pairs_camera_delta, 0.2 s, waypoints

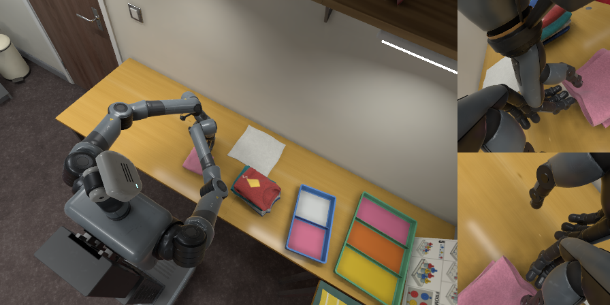R -137 -13 1434, -23 84 49, 18 -46 87, 20, tips 17 29 123, 25 65 124, 6 65 125, -14 65 121. L -149 -119 1446, -24 44 86, -92 -39 -6, 42, tips 17 -17 123, 26 -75 125, 6 -77 124, -15 -77 121. Base. Camera 2115, 11 -50 -86

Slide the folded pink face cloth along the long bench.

R: position x=+9 y=-14 z=-2 rotation rx=+3.0 ry=+0.7 rz=+0.0 grip=+8 thumb thumb_x=+0 thumb_y=-3 thumb_z=+0 index index_x=+0 index_y=+3 index_z=+0 middle middle_x=+0 middle_y=+3 middle_z=+0 ring ring_x=+0 ring_y=+3 ring_z=+0 | L: position x=+0 y=+4 z=+0 rotation rx=-0.1 ry=+0.0 rz=+0.5 grip=+1 thumb thumb_x=+0 thumb_y=+0 thumb_z=+0 index index_x=+0 index_y=-1 index_z=+0 middle middle_x=+0 middle_y=+0 middle_z=+0 ring ring_x=+0 ring_y=+0 ring_z=+0 | base forward=+0 left=+0 turn_left=+0.0
